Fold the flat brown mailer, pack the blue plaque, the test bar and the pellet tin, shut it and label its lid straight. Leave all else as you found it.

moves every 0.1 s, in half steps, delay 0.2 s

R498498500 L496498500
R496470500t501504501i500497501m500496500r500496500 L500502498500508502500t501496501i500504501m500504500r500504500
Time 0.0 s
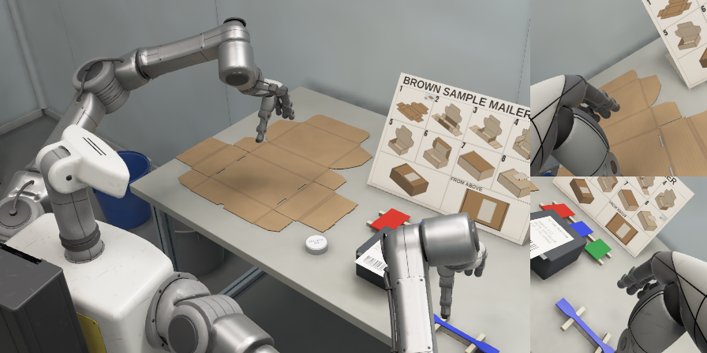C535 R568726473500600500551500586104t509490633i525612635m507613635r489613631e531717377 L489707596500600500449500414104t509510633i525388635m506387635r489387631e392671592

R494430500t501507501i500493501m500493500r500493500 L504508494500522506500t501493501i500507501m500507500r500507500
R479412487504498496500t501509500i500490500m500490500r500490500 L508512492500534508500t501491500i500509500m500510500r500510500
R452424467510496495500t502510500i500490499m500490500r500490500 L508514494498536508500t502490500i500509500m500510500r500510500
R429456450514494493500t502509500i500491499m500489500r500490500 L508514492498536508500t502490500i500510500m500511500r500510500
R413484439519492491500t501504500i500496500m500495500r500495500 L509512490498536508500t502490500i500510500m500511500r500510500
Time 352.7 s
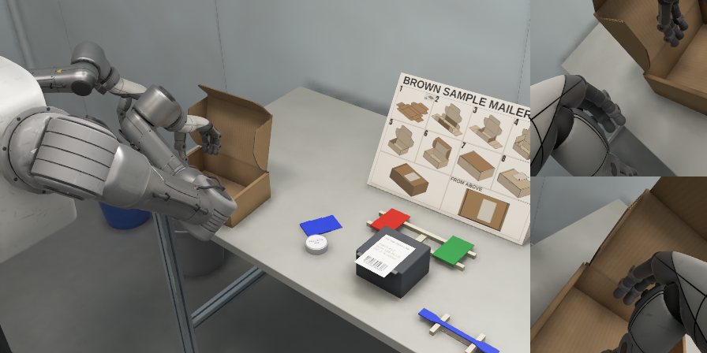C535 R435736616501600499562500578066t512510634i525592636m507592635r488593631e453701515 L396728643492600496411491455054t513484634i525414635m506414635r489414631e292674613

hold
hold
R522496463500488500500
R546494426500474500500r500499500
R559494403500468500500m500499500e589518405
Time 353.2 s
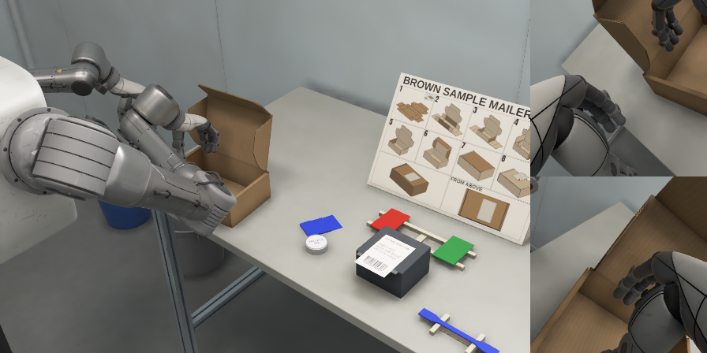C535 R435736616500600500562500579066t512510634i525592636m507592635r488593631e453701514 L396728643492600496411491455054t513484634i525414635m506414635r489414631e292675613

R559492401500468502500i500499500e587508403
R555492403500466502500e582500400
R555492405498466500500e578492400
R559494407498466500500e578480398
R567494413498466502500t500501500e576468398
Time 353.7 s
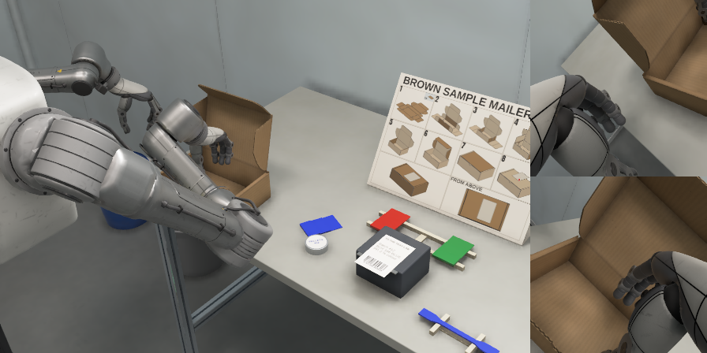C535 R448734594500600501540499592066t512509634i525592636m507592635r488592631e473705491 L396728643492600496411491455054t513484634i525414635m506414635r489414631e292675613

R580500428498466502500e573456408
R585504447500470502500e564450425
R560504471500480500500
R525500489
hold
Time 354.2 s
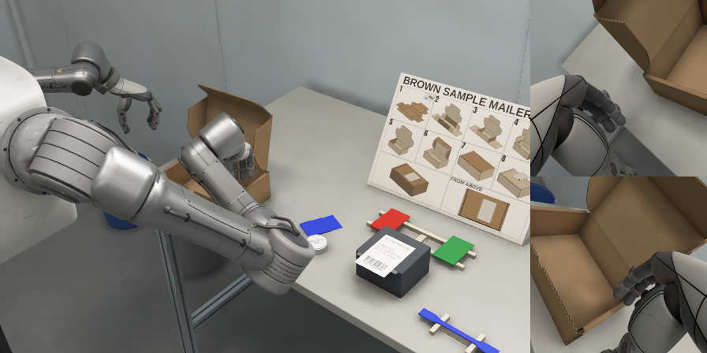C535 R465734575500600500511500599065t512510634i525592636m507592635r488592631e491697467 L396728643492600496411491455054t513484634i525414635m506414635r489414631e291674613

hold
R500498496
hold
R502498494
R502498494
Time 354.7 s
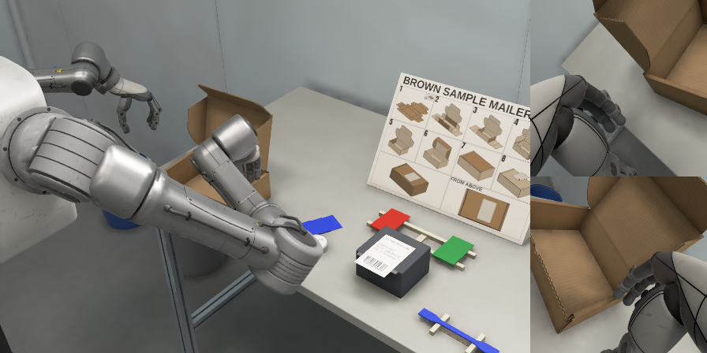C535 R468734574501600500508500600065t512510634i525591636m507592635r488592631e493695465 L396728643492600496411491455054t513484634i525414635m506414635r489414631e291674613

hold
hold
hold
R502498498
R514498501498498498500e498502506
R536500506496496496500e493508510
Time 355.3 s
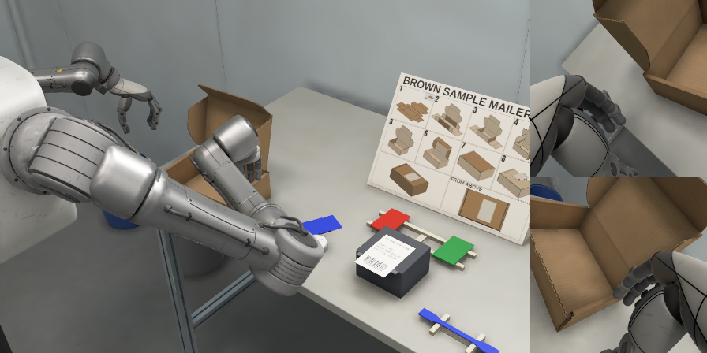C535 R469734574501600500508500600065t512510634i525591636m507592635r488592631e493695464 L396728643492600496411491455054t513484634i525414635m506414635r489414631e291674613

R562502509494492494500e489512513
R584502511492486492500e485514515
R598502507492482492500e481516519
R604506500492478496500e479520519
R603512490494476500500e477522521
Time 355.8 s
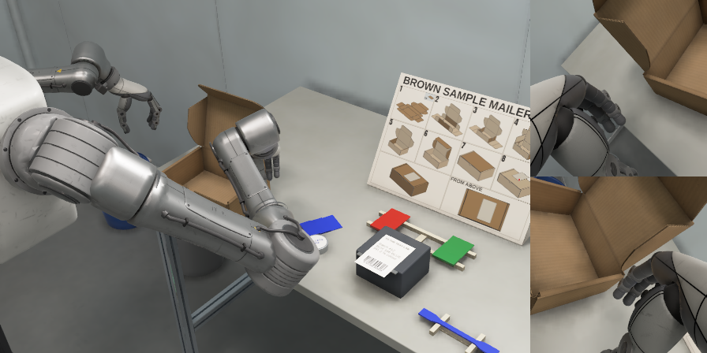C535 R483735576505600495500505600065t512510634i525591636m507592635r488592631e491697466 L396728643492600496411491455054t513484634i525414635m506414635r489414631e291674613

R593518481498474504500e475522519
R579522476502474506500e475520517
R564524473506474506500e477516515
R547522477510478507500e481514513
R531518480508484506500e485510511
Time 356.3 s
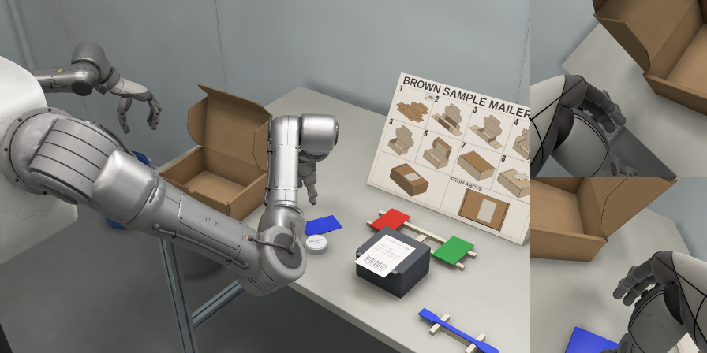C535 R507740573503600494478506597065t512510634i525591636m507592635r488592631e486702470 L396728643492600496411491455054t513484634i525414635m506414635r489414631e291674613

R517512489506490504500e491506510
R508504494
R502500496
hold
hold
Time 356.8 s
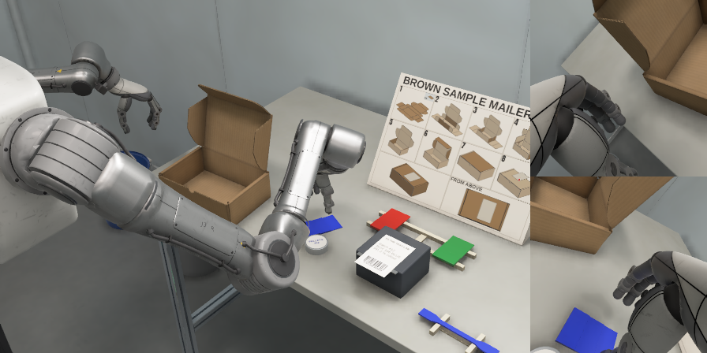C535 R513744570499600500467500594065t512510634i525591636m507592635r488592631e482704472 L396728643492600496411491455054t513484634i525414635m506414635r489414631e291674613

hold
hold
hold
R498496500
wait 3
Ri500501500
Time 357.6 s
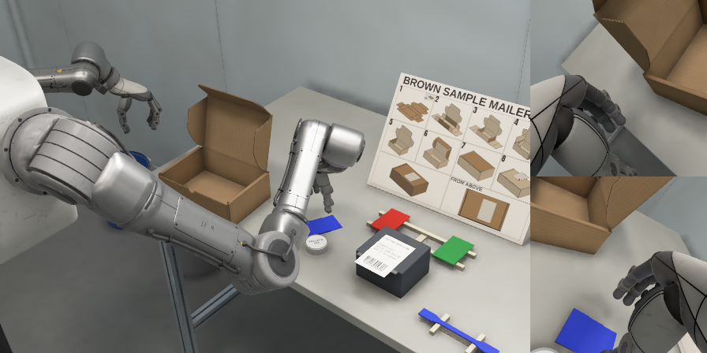C535 R513743570500600500467500595065t512510634i525591636m507592635r488592631e482704472 L396728643492600496411491455054t513484634i525414635m506414635r489414631e291674613

Rt500497501i499505501m499491497r500496500
Rt498490501i496511501m499472484r499477492
Rt498489501i494516499m499462465r500455468
Rt498488500i494514498m501469454r501459449
Rt499489498i496508498m501485466r502479457
hold
Rm500499494r501499493
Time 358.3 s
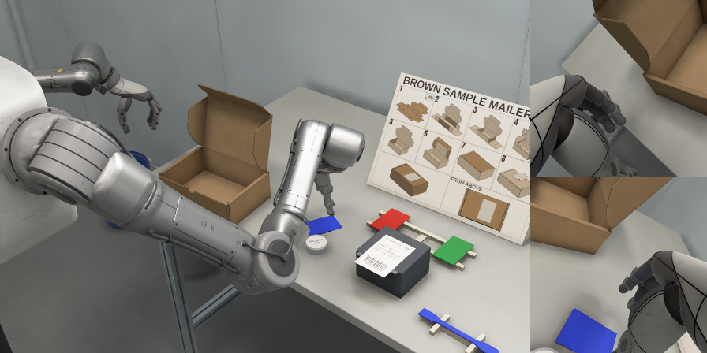C535 R513743570500600500467500595066t510497635i519609635m506551598r488547597e482704472 L396728643492600496411491455054t513484634i525414635m506414635r489414631e291674613

Rr500501495
R500502498t501505501i500498501r500501496
R500512498i500495501
R500522498t501507501i499493501r500500499
R498526498t501505500i500494500
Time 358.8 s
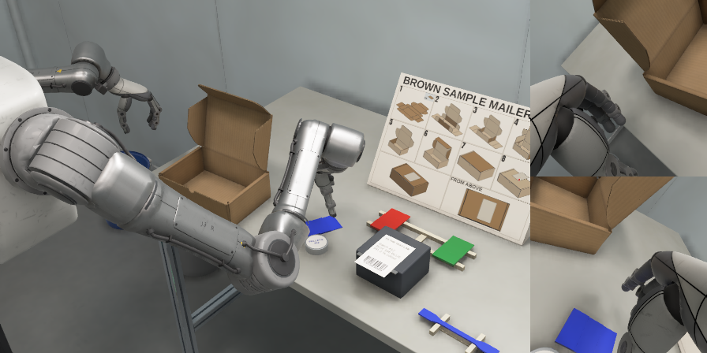C535 R513743570500600500467500595071t509491633i517611635m506547580r489543572e482704472 L396728643492600496411491455054t513484634i525414635m506414635r489414631e291674613

R498526498t501506500i500494500
R498524498t501507500i500492500
R500524496
R500524496t501507499i500493498
R500522498t501506497
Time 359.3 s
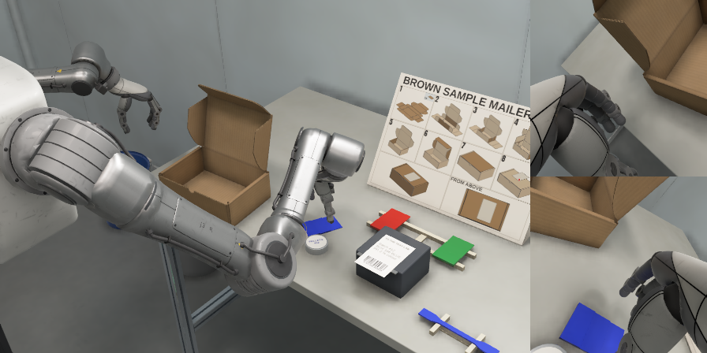C535 R513750570500600499467500594055t511502634i516600636m506547580r489543571e481706472 L396728643492600496411491455054t513484634i525414635m506414635r489414631e291674613

Ri500495496
Rt501505497i500497498
Rt500509500i500492499m500500498r500500498
Rt501501498i500499498m500501500r499500500
R498502498t500502500i500497500m500501500r500500499
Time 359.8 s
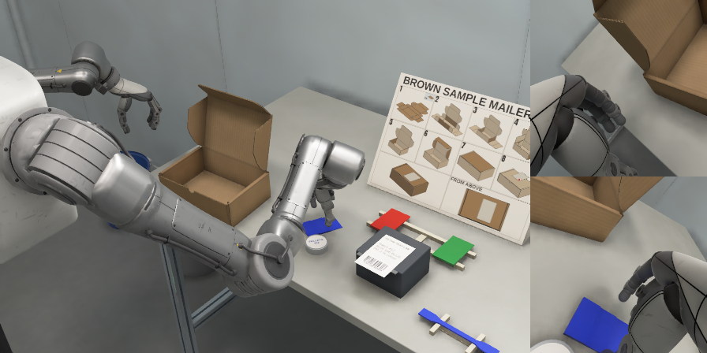C535 R513754570500600499467500595041t512511631i517590632m506547580r489543571e480706473 L396728643492600496411491455054t513484634i525414635m506414635r489414631e291674613

R494514498502498500500t499495499i499504499m500500501r500500501
R490524497504496500500t500499500i500500499
R488526495504494500500t500505499i501495499m500500498r500500499
R490522495504496502500t500500499i500501500m501500500r500500501
R494518498t500502500i500498500m500500499r500500499
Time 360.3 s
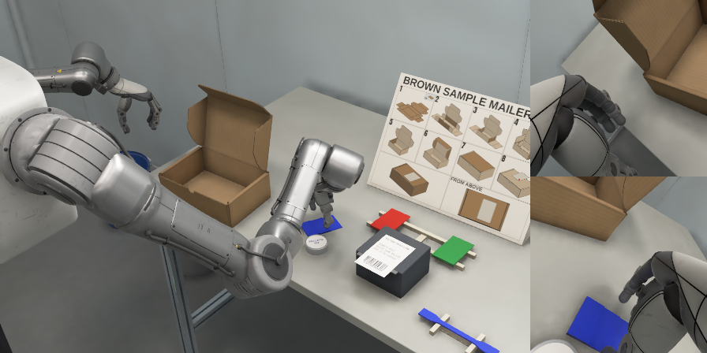C535 R512757570500600501466499594039t513513630i516588631m506547580r489543571e479707472 L396728643492600496411491455054t513484634i525414635m506414635r489414631e291674613

R498514498t500505499i500495499m500500497r500500497
R500514498t500498499i500502499m500500501r500500501
R500512498r500500502
R500506498
Rt499495500
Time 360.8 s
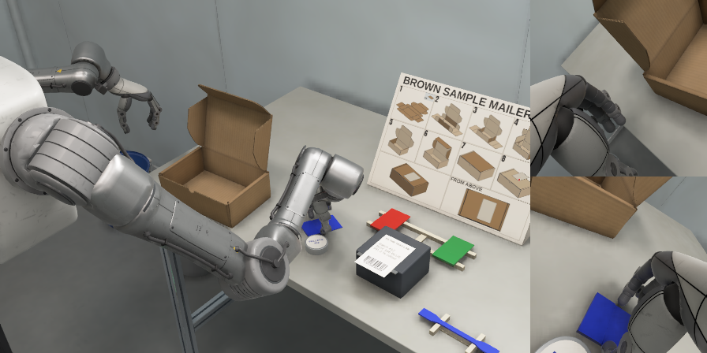C535 R510762570499600502464497593031t514518629i517583630m507547578r489543569e478708472 L396728643492600496411491455054t513484634i525414635m506414635r489414631e291674613

Rt499495501
Rt499495501
Rt499495501
Rt499494501
R502504494
R502506492
R503508490t501501497i500497497
Rt501504495i500495495
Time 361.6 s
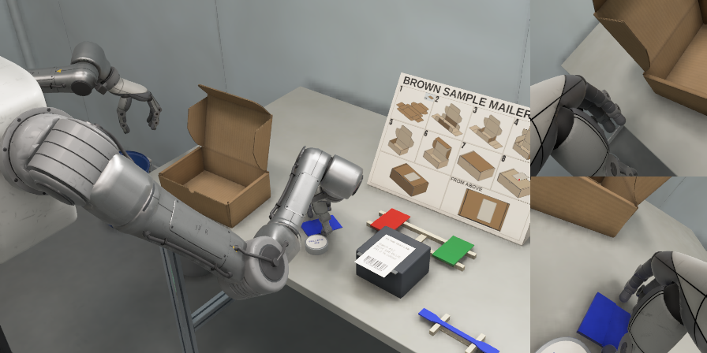C535 R510762570499600502464498593038t513514628i516588629m507547580r489543572e478708473 L396728643492600496411491455054t513484634i525414635m506414635r489414631e291675613

R502508494t501504496i500495495
R500506496i500496497
Rt500502499i500496499
R498502496t500502500i500496500
Rt499499503i500499500
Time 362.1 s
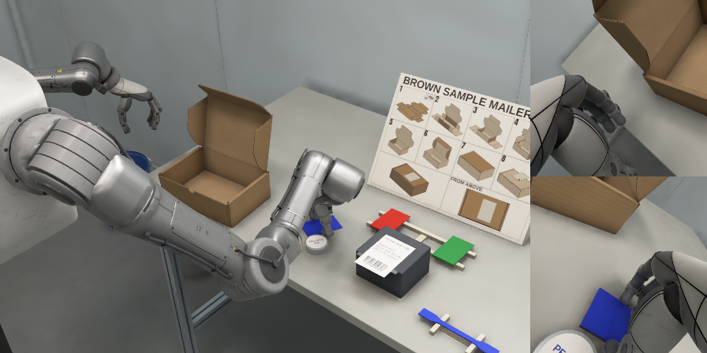C535 R511764570499600502464498593030t514517622i516581624m507547580r489543572e478708472 L396728643492600496411491455054t513484634i525414635m506414635r489414631e291674613

Rt500503503i501496499m500500498r500500498
Rt500504502i501495498m500500496r500500497
Rt500505500i501494499r500500497
Rt500505499m500500497r500500497
Rt500505499m500500497r500500497
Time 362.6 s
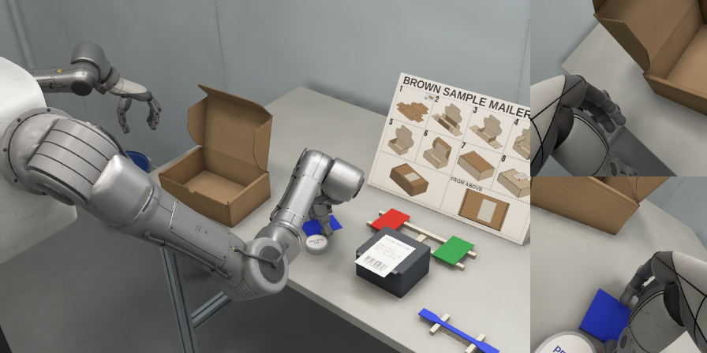C535 R511763570499600502464498593030t514518624i517580623m507547577r489544569e478708472 L396728643492600496411491455054t513484634i525414635m506414635r489414631e291674613

Rt500505499m500500497r500500497
R500502496t500505500m500500497r500501497
R500498496
R500490496t500505500m500501498r500501498
R500484496
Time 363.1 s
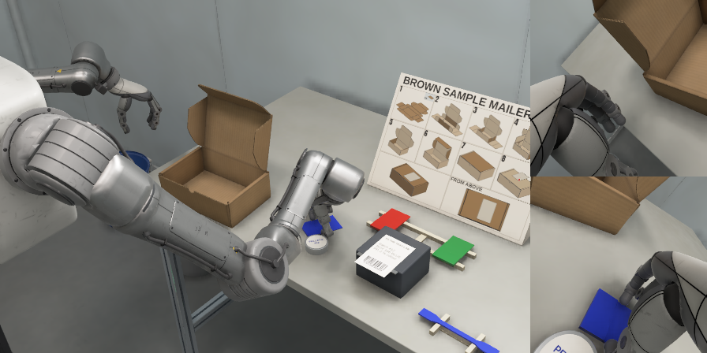C535 R511764570499600502464498593029t514518623i517580624m507547573r489544564e478708472 L396728643492600496411491455054t513484634i525414635m506414635r489414631e291675613

R500478498t501506498i501494498r500501499
R498478498t501507498i501493498m500500498r500501499
R498478498
R498478498t501507499m500500498r500501498
R500480498
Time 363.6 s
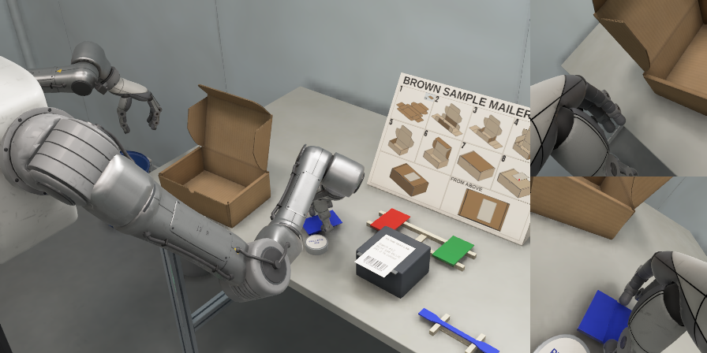C535 R511759569499600502464497593030t514518623i517580624m507548570r489546562e478708471 L396728643492600496411491455054t513484634i525414635m506414635r489414631e291674613

hold
hold
hold
R496454498
R486412497
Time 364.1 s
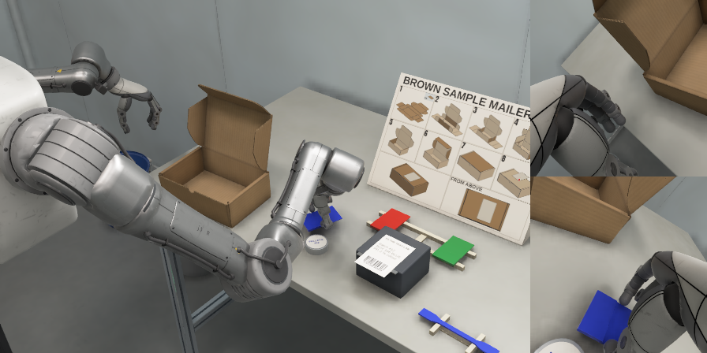C535 R511757569499600502464497593030t514518623i517580624m507548569r489547561e479707471 L396728643492600496411491455054t513484634i525414635m506414635r489414631e291674613

R456408500500496500500
R420436504500494500500e484514501
R397460508500494500500
R387472512500494502500
R385476510500494502500
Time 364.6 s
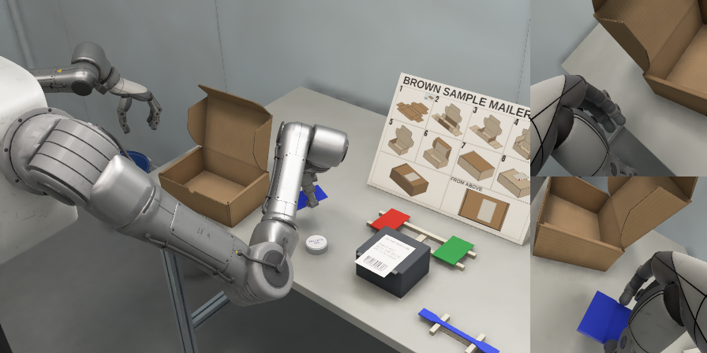C535 R500740570499600503462497593030t514518623i517580624m507548569r489547561e479708469 L396728643492600496411491455054t513484634i525414635m506414635r489414631e291674613

R385476508500494502500
R389476508500494500500
R391480514500492500500
R398490533500492502500e460512544
R409498553500492502500e461506562
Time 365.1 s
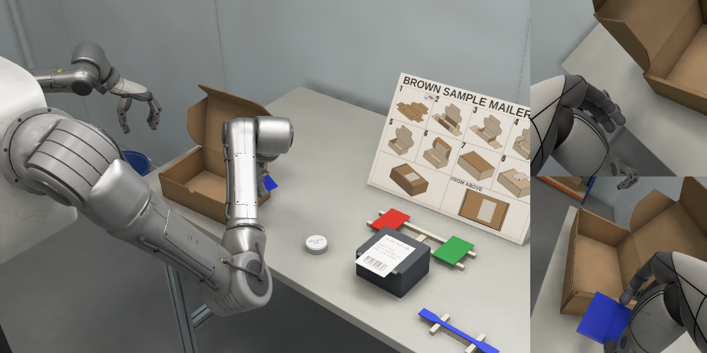C535 R471734573500600503458497591030t514518623i517580624m507548569r489547561e470714470 L396728643492600496411491455054t513484634i525414635m506414635r489414631e291674613

R418504574500492502500e482488571
R425510584500492500500e504472572
R431512586500494500500e520458573
R431512586502494500500e530448576
R433514587502492500500e530440580
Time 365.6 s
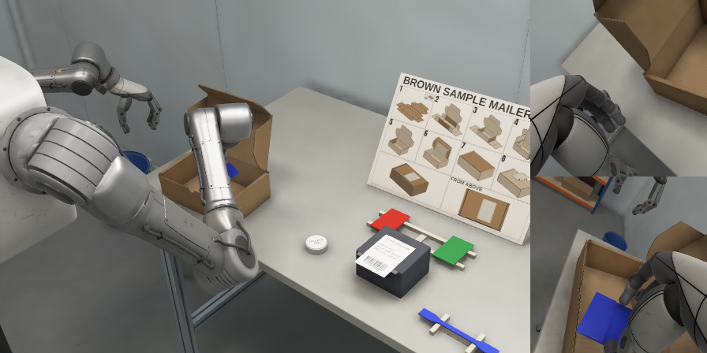C535 R449736591499600501451498587030t514518623i517580624m507548569r489547561e464713484 L396728643492600496411491455054t513484634i525414635m506414635r489414631e292674613

R440514581e522438579
R463508552504496502500e511458551
Re505482518
hold
R502498494
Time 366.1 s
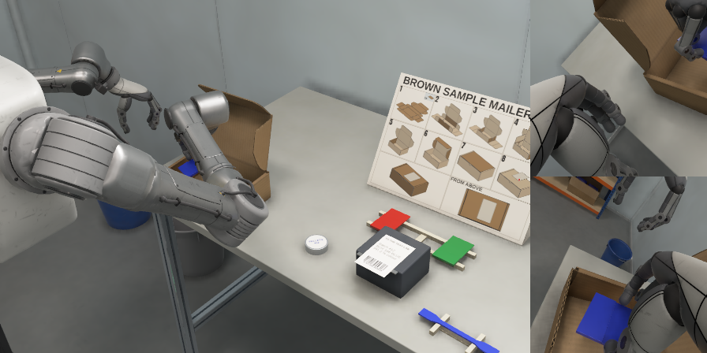C535 R435739609499600501447498585030t514518623i517580624m507548569r489547561e469700503 L396728643492600496411491455054t513484634i525414635m506414635r489414631e291674613

R502502498
R508524502
R514548503
R512562501
R508564498
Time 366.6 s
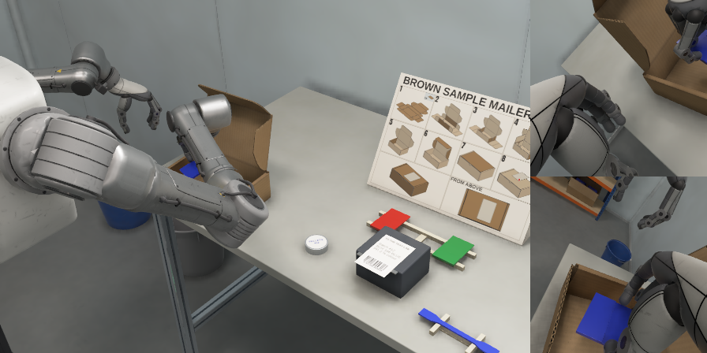C535 R436742610498600502447497585030t514518623i517580624m507548569r489547561e469700503 L396728643492600496411491455054t513484634i525414635m506414635r489414631e291674613

R504564498
R502560496
R500544498
R500526498
R500516498
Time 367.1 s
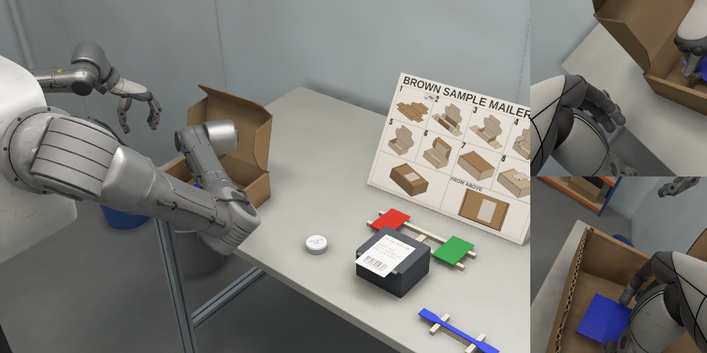C535 R438759610498600502447497585030t514518623i517580624m507548569r489547561e465703502 L396728643492600496411491455054t513484634i525414635m506414635r489414631e291674613

R502512496t501505500i500495499m500500499
Rt500502500i500498500
R500498498t500499500i500501500m500500501
R500492498t500499501m500500501
R500488498t500498502i500502500
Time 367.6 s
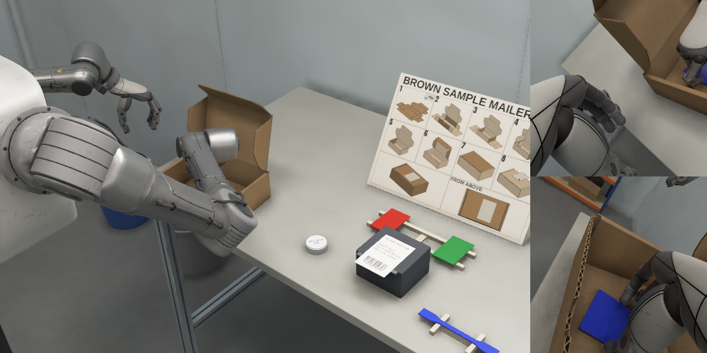C535 R438763610498600502447497585030t514518623i517580624m507548568r489547561e464704502 L396728643492600496411491455054t513484634i525414635m506414635r489414631e291674613

R502490496t499497503i499505502m500499503r500499503
R500490496t498491506i500508505m500499506r500498506
R500476496t498493506i500506506m500500507r500497507
R498454496t499497503i500505505m500500506r500499506
R498422494t500500501m500500505r500499504
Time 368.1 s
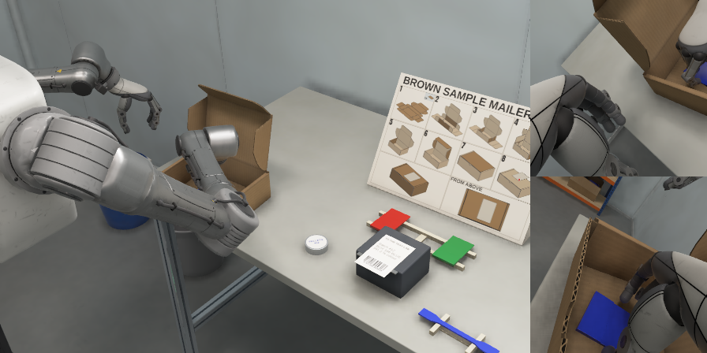C535 R438761610498600502447497585040t512511629i516587628m507547574r489545565e464704502 L396728643492600496411491455054t513484634i525414635m506414635r489414631e291674613

R495400490t500499499r500500503
R493390474t500501499
R492398460
R496436466498500500500
hold
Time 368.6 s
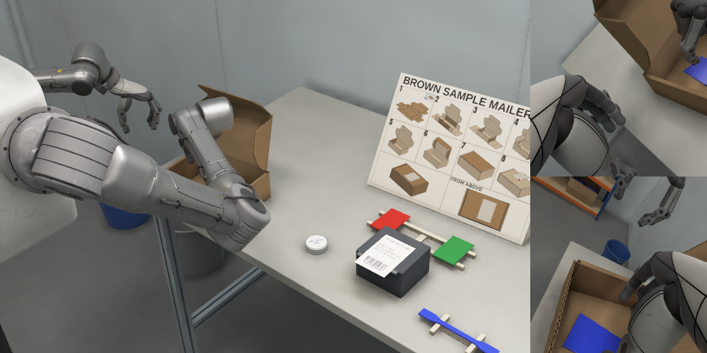C535 R437736606498600503447496585042t512510630i516591632m507547580r489544571e472700499 L396728643492600496411491455054t513484634i525414635m506414635r489414631e291674613

hold
hold
hold
hold
Rt500498502i501504502m499500505r500500501
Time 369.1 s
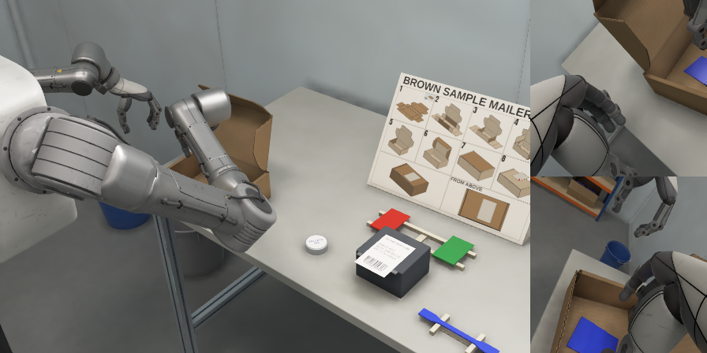C535 R436734604498600502447497585042t512511630i516591632m507547580r489544571e473700499 L396728643492600496411491455054t513484634i525414635m506414635r489414631e291674613

Rt498492504i503507504m499503522r500498514
Rt498487503i505516503m498524544r499511542
Rt497484501i506515501m500557547r498542556
Ri505509501m501558529r499568540
Rt499493499i503504500m502538508r501548516
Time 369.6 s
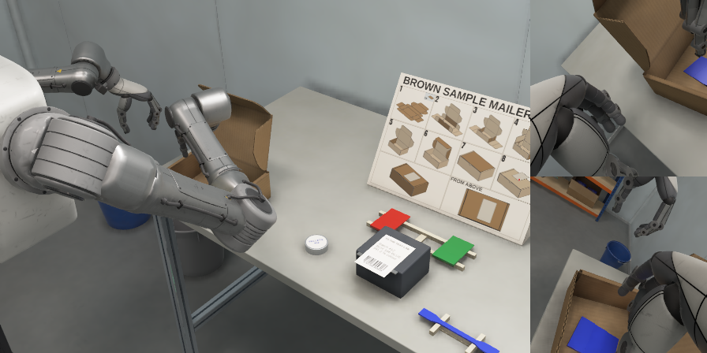C535 R436734604498600502447497585067t510500634i520605636m505560618r488547604e473700499 L396728643492600496411491455054t513484634i525414635m506414635r489414631e291674613

Ri502502500m501515500r501523501
Rr501511499
R504498492500502500500t500502501i501500500m500500499r500506499
R532498466500510500500t500504501m500499500
R563498437500518500500t500508502i500498500m500498500r500497499
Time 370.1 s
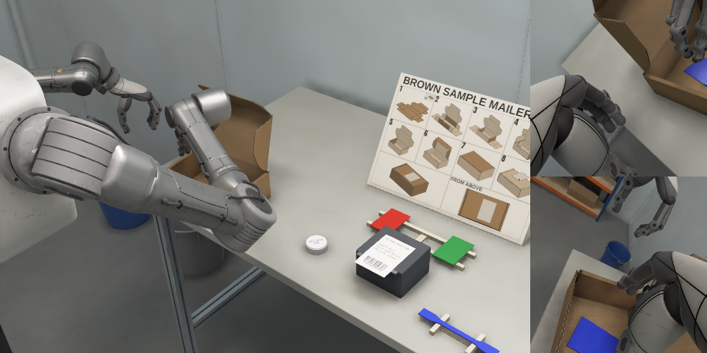C535 R436734604498600502447497585104t509490633i525611635m507612636r489610632e473700499 L396728643492600496411491455054t513484634i525414635m506414635r489414631e291674613

R582500422500522500500t500501500i500499500m500497500r500499500
R586502421500524500500t500500499i500499499m500495500r500497500
R584504424498524500500t500501499r500497500
R580502426498522500500t501504500i500503498m500496500r500496500
R580504426498522500500i500504498m500497500r500497500
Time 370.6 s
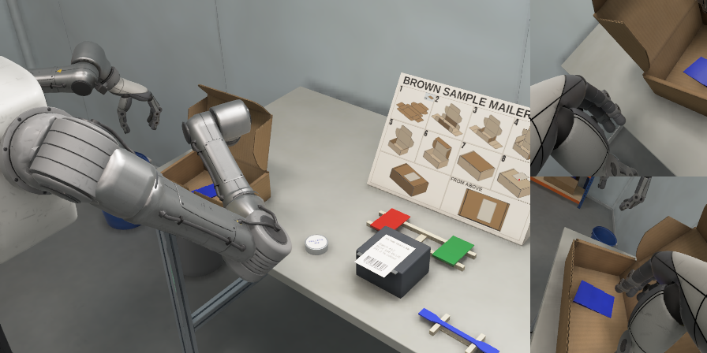C535 R454734588499600503463497593094t509495634i525604637m507607635r489608631e479703483 L396728643492600496411491455054t513484634i525414635m506414635r489414631e291674613

R582504422498522500500t501504500i500503498m500496500r500496500
R584504420498524500500i500507498m500499500r500498500
R584502420500524500500t500506501i500505499m500498500r500498500
R584500422500522500500t500501500i500506498m500497500r500498500
R582498422498522500500t501503500i500501499m500495500r500495500
